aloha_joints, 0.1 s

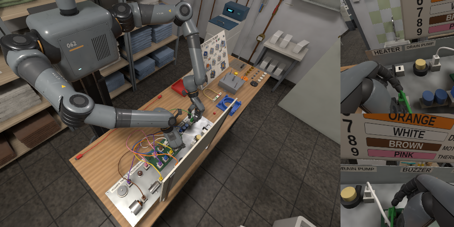R joints 77 17 -93 62 -129 50 -62, 601 110 58, 3 43 -90, 88 -44 -17, 12, tips 17 27 123, 25 67 125, 6 44 75, -13 40 67. L joints 74 75 -113 90 -129 7 -86, 554 290 55, 4 -42 -90, -96 -26 7, 12, tips 16 -27 123, 25 -66 125, 6 -44 71, -13 -40 64. Torso joints 797. Base. Camera 791 -278 858, -36 49 -79, 75 66 8
[1.285, 1.312, -1.977, 1.573, -2.248, 0.119, -1.495, 0.13, 0.016, -0.027, 0.123, 0.025, -0.066, 0.125, 0.006, -0.044, 0.071, -0.013, -0.040, 0.064, 1.336, 0.293, -1.629, 1.086, -2.245, 0.873, -1.086, 0.13, 0.017, 0.027, 0.123, 0.025, 0.067, 0.125, 0.006, 0.044, 0.075, -0.013, 0.040, 0.067, 0.797, 0.000, 0.000, 0.000]

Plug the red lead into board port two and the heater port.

[1.290, 1.313, -1.982, 1.574, -2.246, 0.118, -1.496, 0.13, 0.016, -0.026, 0.123, 0.025, -0.066, 0.125, 0.006, -0.044, 0.074, -0.013, -0.041, 0.066, 1.337, 0.293, -1.628, 1.086, -2.244, 0.874, -1.088, 0.12, 0.018, 0.026, 0.124, 0.025, 0.066, 0.125, 0.006, 0.045, 0.074, -0.013, 0.041, 0.067, 0.797, 0.000, 0.000, 0.000]
